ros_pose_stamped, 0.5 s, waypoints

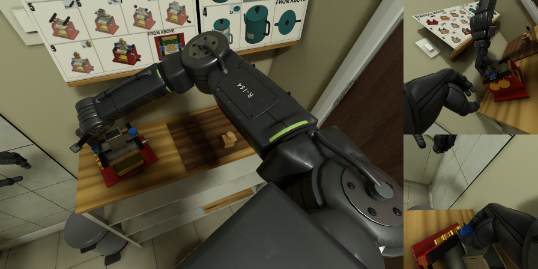R 596 17 139, 1 1 -100, 91 41 1, 11, tips 14 23 105, 13 55 105, 5 37 53, -8 36 47, -18 35 43. L 568 185 199, 23 -39 -89, -45 77 -46, 20, tips 12 -23 104, 18 -56 105, 3 -55 105, -10 -56 102, -23 -58 92. Base. Head -38 50. Camera 115 -46 604, 51 -40 -76, -62 -79 0
right_pose: {position: {x: 0.5957, y: 0.0169, z: 0.1389}, orientation: {x: 0.542, y: 0.840, z: 0.005, w: 0.003}}
right_gripper: {position: 0.0108}
right_thumb: {thumb_x: 0.0136, thumb_y: 0.0229, thumb_z: 0.1045}
right_index: {index_x: 0.0131, index_y: 0.0552, index_z: 0.1053}
right_middle: {middle_x: 0.0050, middle_y: 0.0375, middle_z: 0.0527}
right_ring: {ring_x: -0.0082, ring_y: 0.0358, ring_z: 0.0467}
right_little: {little_x: -0.0183, little_y: 0.0350, little_z: 0.0425}
left_pose: {position: {x: 0.5682, y: 0.1846, z: 0.1992}, orientation: {x: -0.256, y: 0.938, z: -0.226, w: 0.063}}
left_gripper: {position: 0.0198}
left_thumb: {thumb_x: 0.0122, thumb_y: -0.0230, thumb_z: 0.1041}
left_index: {index_x: 0.0177, index_y: -0.0555, index_z: 0.1054}
left_middle: {middle_x: 0.0034, middle_y: -0.0552, middle_z: 0.1048}
left_ring: {ring_x: -0.0105, ring_y: -0.0564, ring_z: 0.1022}
left_little: {little_x: -0.0230, little_y: -0.0578, little_z: 0.0919}
base: {forward: 0.0000, left: 0.0000, turn_left: 0.000}
head: {pan: -0.664, tilt: 0.868}

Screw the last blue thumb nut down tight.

right_pose: {position: {x: 0.5963, y: 0.0169, z: 0.1391}, orientation: {x: 0.600, y: 0.800, z: 0.004, w: 0.002}}
right_gripper: {position: 0.0000}
right_thumb: {thumb_x: 0.0184, thumb_y: 0.0618, thumb_z: 0.0839}
right_index: {index_x: 0.0201, index_y: 0.0191, index_z: 0.0848}
right_middle: {middle_x: 0.0050, middle_y: 0.0375, middle_z: 0.0526}
right_ring: {ring_x: -0.0082, ring_y: 0.0359, ring_z: 0.0465}
right_little: {little_x: -0.0180, little_y: 0.0350, little_z: 0.0425}
left_pose: {position: {x: 0.5682, y: 0.1844, z: 0.1991}, orientation: {x: -0.256, y: 0.938, z: -0.225, w: 0.063}}
left_gripper: {position: 0.0201}
left_thumb: {thumb_x: 0.0123, thumb_y: -0.0227, thumb_z: 0.1042}
left_index: {index_x: 0.0177, index_y: -0.0557, index_z: 0.1054}
left_middle: {middle_x: 0.0034, middle_y: -0.0554, middle_z: 0.1049}
left_ring: {ring_x: -0.0105, ring_y: -0.0571, ring_z: 0.1023}
left_little: {little_x: -0.0230, little_y: -0.0585, little_z: 0.0916}
base: {forward: 0.0000, left: 0.0001, turn_left: 0.000}
head: {pan: -0.662, tilt: 0.867}
